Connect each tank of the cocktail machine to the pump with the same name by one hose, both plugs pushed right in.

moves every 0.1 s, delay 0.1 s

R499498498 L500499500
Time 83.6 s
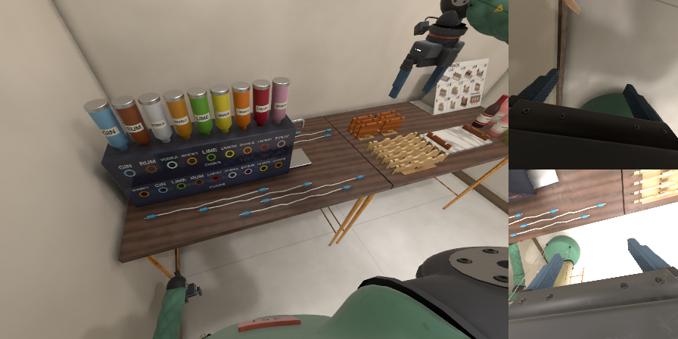C546 R617563385501600497597500526110e688542291 L416804309499600503596500530110e436686198

R499496498 L500497500
R499491499e499496502 L500492499e500493502
R499484499e500487502 L499485499e500485502
R499477498e500482502 L499478500e500479502
R499473498e499485504 L500474500e501479500
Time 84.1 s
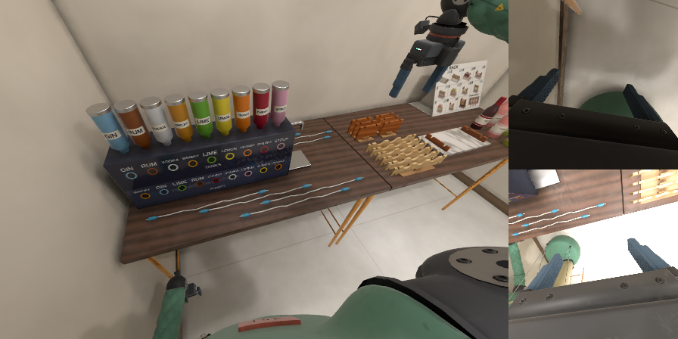C546 R617562385501600497597500526110e688543291 L416803308499600502596501530110e436687198

R499472498e499485505 L500474499e501479499
R499476498e499484504 L500477499e501480501
R499478499e499483503 L500479500e500480502
R499478499e499483503 L500479500e500480502
R499479498e500483502 L500479499e500480502
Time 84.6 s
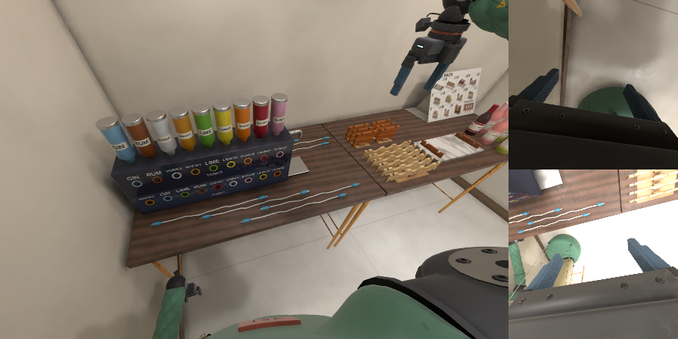C546 R617561385501600497597500526110e688544291 L416802309499600502596501530110e436687197

R499478498e500483502 L500478499e501480502
R499478498e500481502 L500479500e501479502
R499479498e500482502 L500480500e500480503
R499478498e500483502 L499480499e500480502
R499479499e500481501 L499480499e500479503
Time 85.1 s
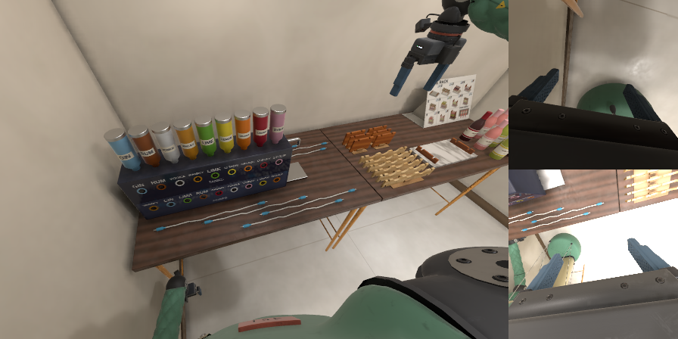C546 R617561385501600497597500526110e688544291 L416802309499600502596501530110e436687197

R499486498e500480499 L500486499e501481505
R500492498 L500493500
hold
hold
hold
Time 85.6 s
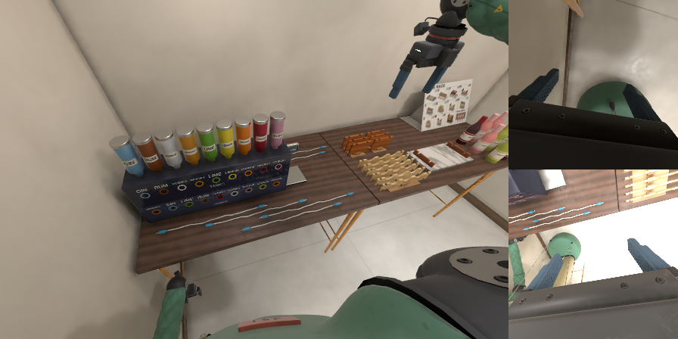C546 R617563385501600497597500526110e688542291 L416804308499600502596500530110e436686198

hold
R490504496501499500500
R480511494503498501495
R472518492504497502500
R468521490504497502491
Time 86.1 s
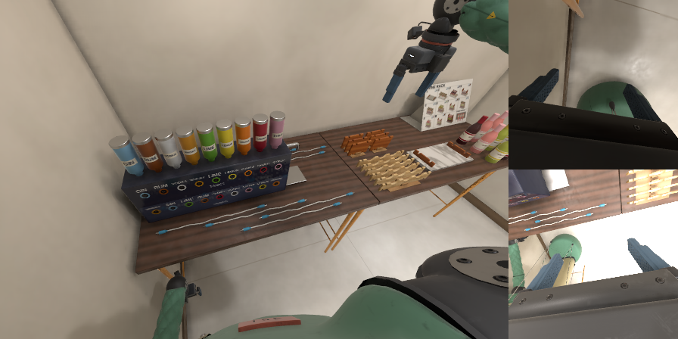C546 R612566384500600500596500527110e688542291 L416804308499600502596501530110e436686198

R466523489504496502500
R466523490505496502497
R467522490505496503500
R465522489504496503497
R465521489504496503500
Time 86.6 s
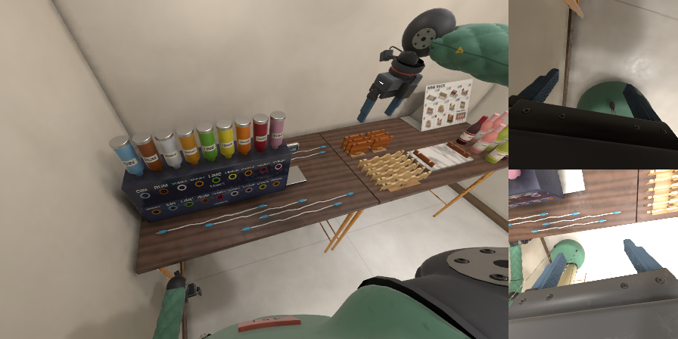C546 R595580379496600508594501534095e687544292 L416804308499600502596501530110e436686198

R463523490505496502496
R463523491505496502500
R463523491504496503497
R463522491504496503500
R464522491505496502497
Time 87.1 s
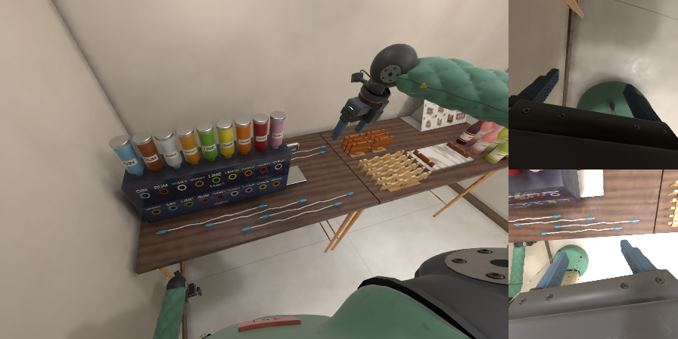C546 R576593375491598515591502541088e685557301 L416804308499600502596501530110e436686198

R463523490505496502500
R463524489504496502496
R464523489504497502500
R465522489505497503497
R465522489505496503500
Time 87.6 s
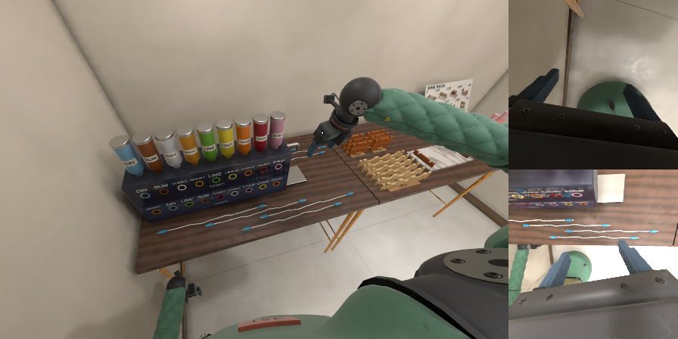C546 R557607371486596522588502547078e678576311 L416804308499600502596501530110e436686198

R465522489504496502497
R464523489504496502500
R465523490505496502496
R466523490505496502500
R467522489504496502500
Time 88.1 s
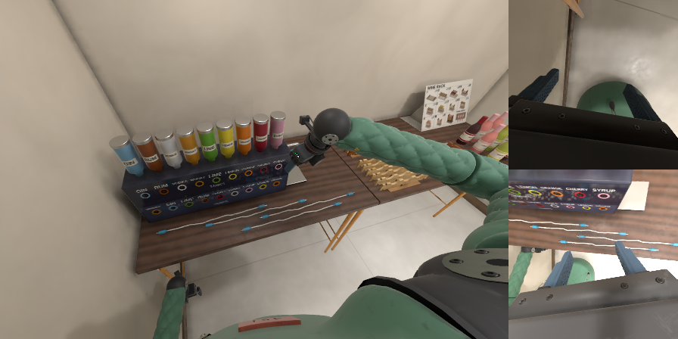C546 R539620366480594529584501554071e668595319 L417804308499600502596501530110e437686197

R473517491504497502500
R481511494503498502500
R490504497
R496501498500500500503
R499499498500500500500
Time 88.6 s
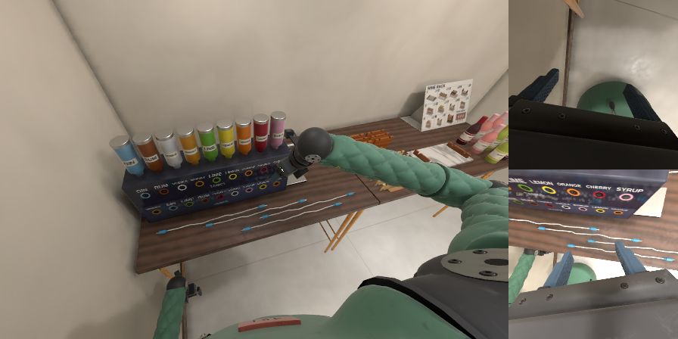C546 R529628363476592532582501557071e660608323 L417804308499600502596501530110e437686197

hold
R500498499500500500497
hold
hold
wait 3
R499497497
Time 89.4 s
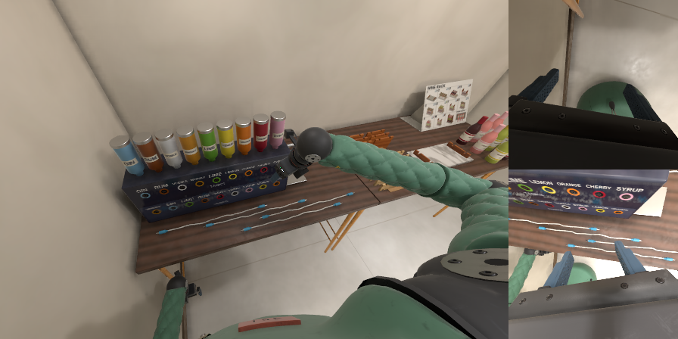C546 R529628363476592532582501557070e660608323 L417804308499600502596501530110e437686198

hold
hold
hold
R489502497501498500503
R478507495502496501496
R468511493502494502500
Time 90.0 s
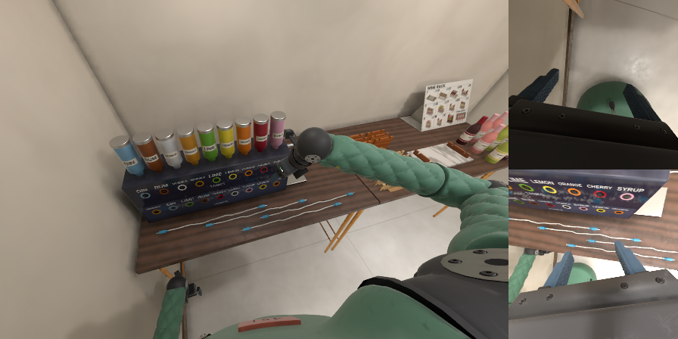C546 R528628363476591532582501558070e658609324 L417804308499600502596501530110e437686198

R462513492502493502490
R459514492502493502500
R461514492502493503500
R461514491502493503500
R461514491502493503495e469527506
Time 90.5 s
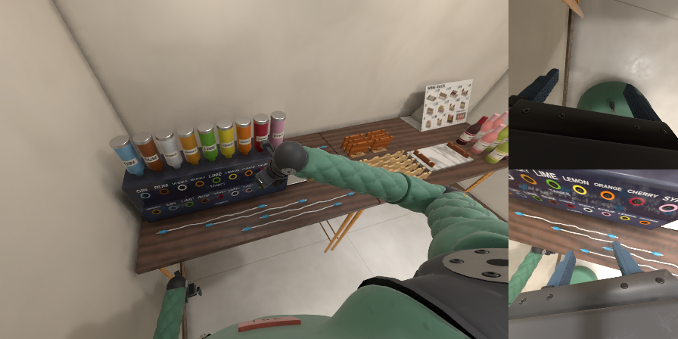C546 R511635360470590532575502566063e644623330 L417804308499600502596501530110e437686197

R460513491503492503500
R462513493503493502500
R463513493502493502500
R462513491502493503495e472519503
R462514491502493503500
